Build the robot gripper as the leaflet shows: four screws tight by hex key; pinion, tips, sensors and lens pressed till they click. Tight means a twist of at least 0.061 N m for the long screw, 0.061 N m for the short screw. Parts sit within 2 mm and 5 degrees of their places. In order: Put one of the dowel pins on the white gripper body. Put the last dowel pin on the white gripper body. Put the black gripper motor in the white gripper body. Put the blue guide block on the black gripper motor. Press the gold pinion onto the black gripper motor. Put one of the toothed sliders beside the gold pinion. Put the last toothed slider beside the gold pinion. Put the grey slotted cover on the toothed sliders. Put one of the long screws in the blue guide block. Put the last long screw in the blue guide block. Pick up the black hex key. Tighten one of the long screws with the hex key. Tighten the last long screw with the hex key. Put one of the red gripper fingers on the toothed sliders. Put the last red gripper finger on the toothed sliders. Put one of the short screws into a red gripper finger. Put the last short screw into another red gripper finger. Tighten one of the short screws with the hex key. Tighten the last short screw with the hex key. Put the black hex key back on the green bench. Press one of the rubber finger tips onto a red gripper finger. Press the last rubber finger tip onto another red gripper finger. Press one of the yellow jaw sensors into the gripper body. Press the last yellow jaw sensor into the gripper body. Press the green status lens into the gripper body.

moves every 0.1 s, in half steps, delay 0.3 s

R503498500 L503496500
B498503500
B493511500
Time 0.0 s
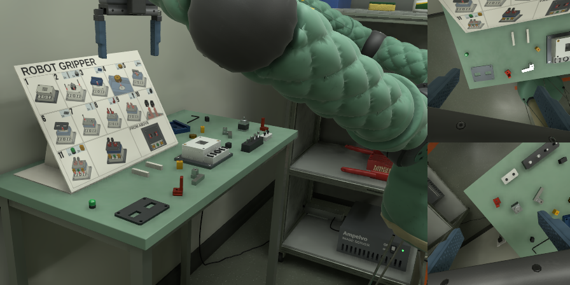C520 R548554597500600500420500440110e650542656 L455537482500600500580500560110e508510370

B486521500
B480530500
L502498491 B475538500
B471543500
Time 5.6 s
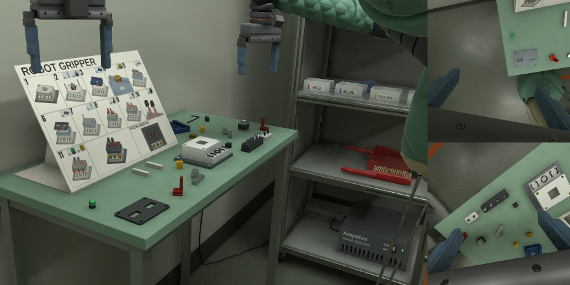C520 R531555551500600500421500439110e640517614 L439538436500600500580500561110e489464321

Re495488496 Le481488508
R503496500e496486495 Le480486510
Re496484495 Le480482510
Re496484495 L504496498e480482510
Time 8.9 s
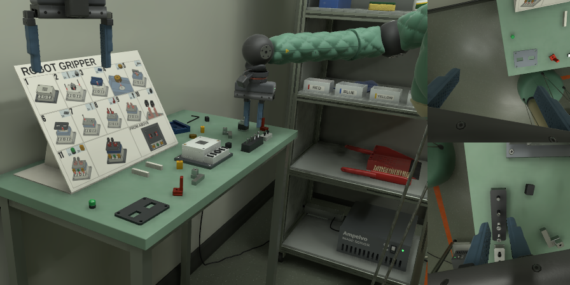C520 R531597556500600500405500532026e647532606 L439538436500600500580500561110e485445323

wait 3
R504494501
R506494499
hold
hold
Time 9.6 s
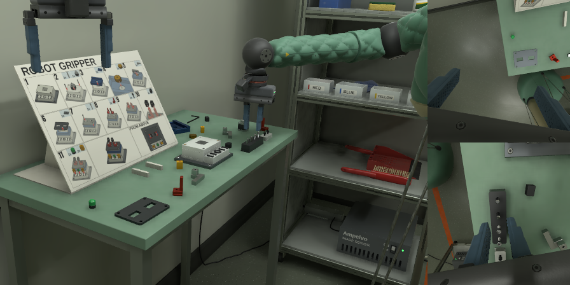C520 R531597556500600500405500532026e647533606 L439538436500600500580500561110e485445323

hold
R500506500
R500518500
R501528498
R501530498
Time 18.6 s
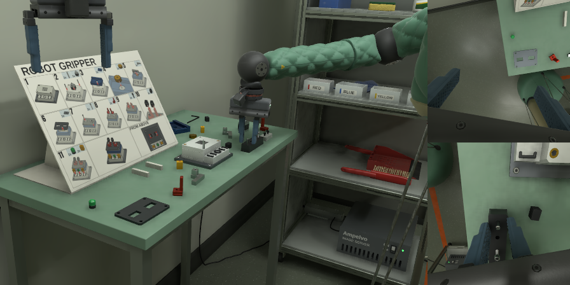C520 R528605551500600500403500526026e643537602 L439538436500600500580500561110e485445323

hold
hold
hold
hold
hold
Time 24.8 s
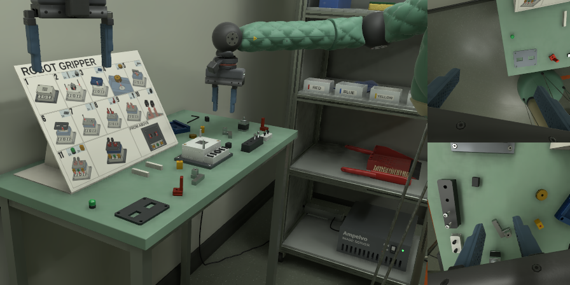C520 R513588577500600500403500525042e639524607 L439537436500600500580500561110e485445323

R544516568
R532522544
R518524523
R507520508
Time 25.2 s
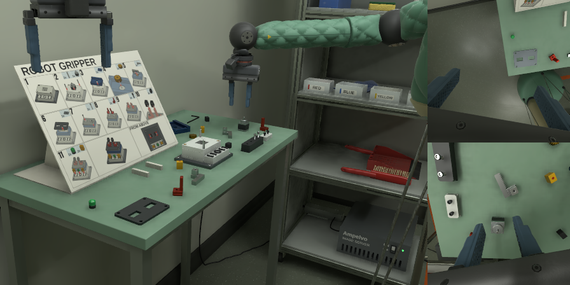C520 R526590597500600500403500526042e653523611 L439537436500600500580500561110e485445323

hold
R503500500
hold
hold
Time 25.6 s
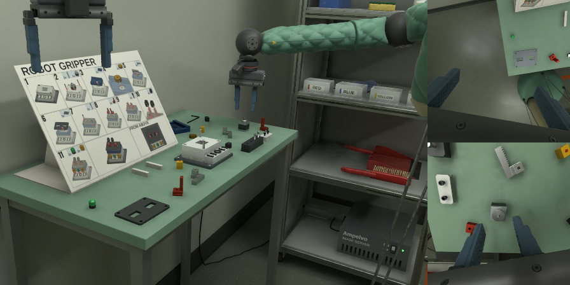C520 R528594602500600500403500526042e655524611 L439538436500600500580500561110e485445323

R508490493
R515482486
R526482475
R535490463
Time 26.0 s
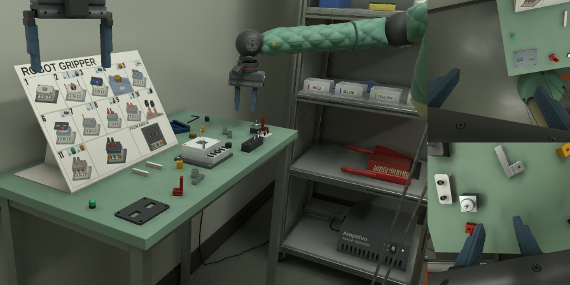C520 R529594602500600500403500526042e655524611 L439538436500600500580500561110e485445323

R536498462
R531504466
R521510478
R510512490
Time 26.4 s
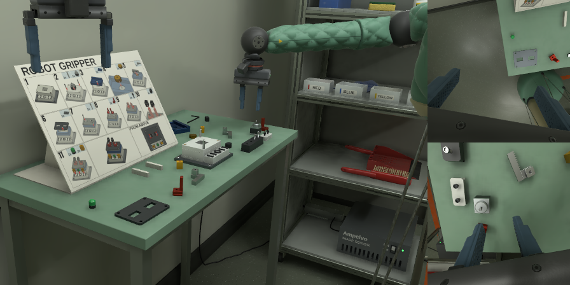C520 R534592595500600500403500526042e660524612 L439538436500600500580500561110e485445323

R504508498
hold
hold
hold
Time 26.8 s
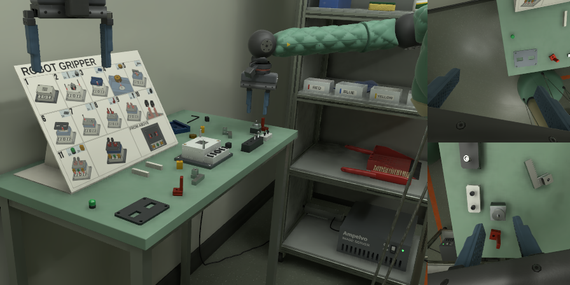C520 R538595591500600500403500526042e662525611 L439538436500600500580500561110e485445323

R502506497
R502518497
R504530498
R503534500
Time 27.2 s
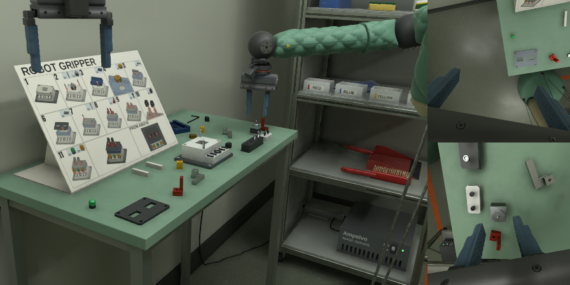C520 R538595591500600500403500526042e662526611 L439537436500600500580500561110e485445323

R503528500
R503518500
hold
hold
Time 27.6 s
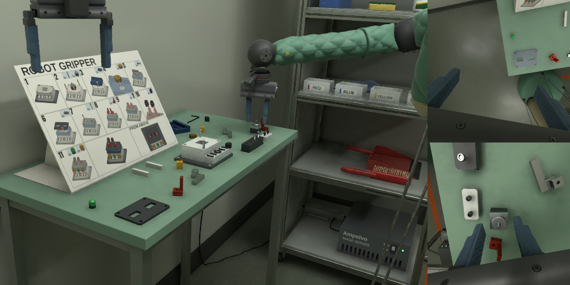C520 R538602591500600500403500526042e662529610 L439538436500600500580500561110e485445323

hold
R503498500500500500460
R503498500500500500460
R503498500500500500460
R503498500500500500460
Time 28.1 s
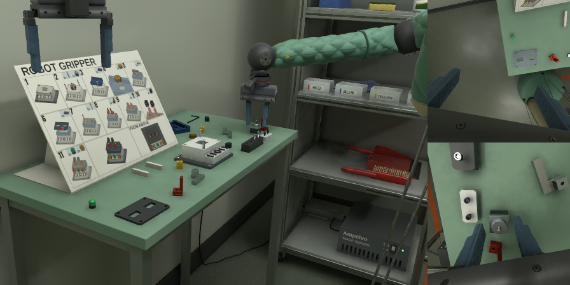C520 R538604591500600500403500526042e662529610 L439538436500600500580500561110e485445323

hold
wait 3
R501482498
R498464493
R487446480
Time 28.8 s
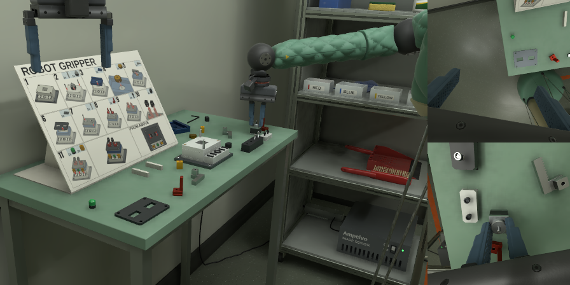C520 R538604591500600500403500526021e662529610 L439538436500600500580500561110e485445323

R474438461
R458442439
R444456421
R439470412
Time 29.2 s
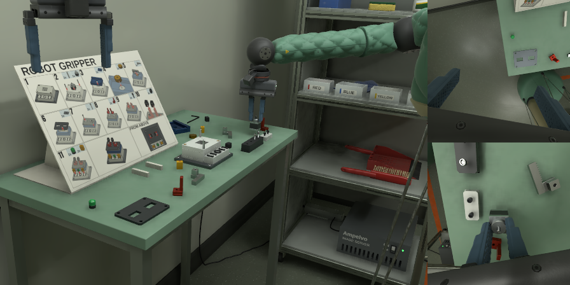C520 R535596588500600500403500526021e658526611 L439537436500600500580500561110e485445323

R437482411
R437490408
R435492409
R435494407
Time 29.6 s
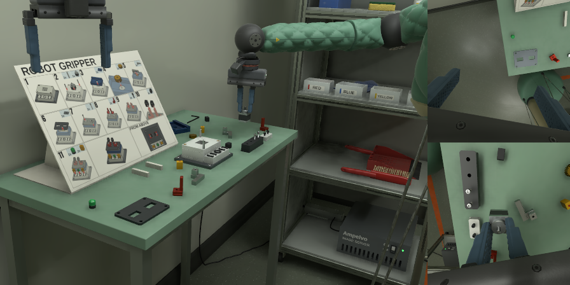C520 R523588571500600500403500526021e642526607 L439538436500600500580500561110e485445323

R437496408500502500500
R442496414
R446496422e421518449
R453500433e433516453
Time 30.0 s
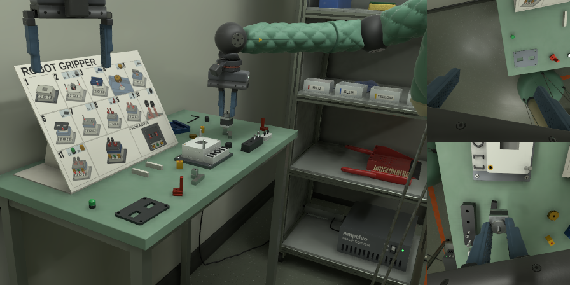C520 R508587551501600500403501526021e623528598 L439538436500600500580500561110e485445323

R465506449
R480510473
R495514486
R501508496
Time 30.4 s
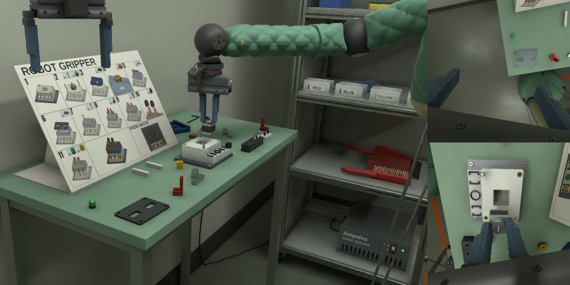C520 R497588535501600500404501527021e609530590 L439538436500600500580500561110e485445323

hold
hold
hold
hold
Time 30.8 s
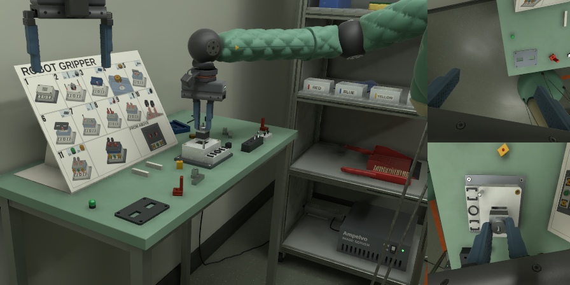C520 R495591532501600500404501527021e608532588 L439538436500600500580500561110e485445323

hold
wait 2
R503498502499500502500
R503502502
R503506500
